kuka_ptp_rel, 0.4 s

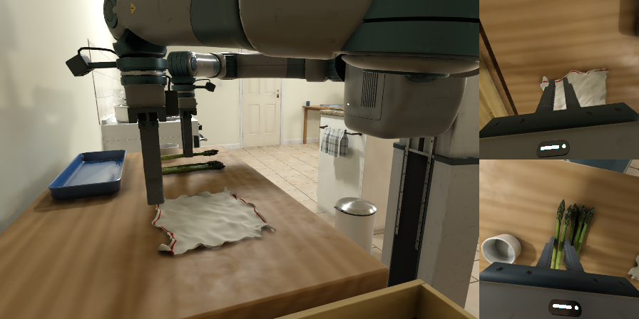R joints 92 30 -94 100 -89 87 -123, 610 -125 47, 0 -1 -100, -22 98 -1, 24. L joints 87 48 -81 97 88 -97 -119, 630 305 76, 0 0 -100, 20 -98 0, 21. Torso joints 675. Base. Camera 539 742 235, -10 -96 -24, -99 11 -2

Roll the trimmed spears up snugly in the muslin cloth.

R: PTP_REL {A1 -0.30, A2 -2.90, A3 0.10, A4 -0.15, A5 -0.18, A6 0.01, A7 3.23}
R: GRIP(22.4)
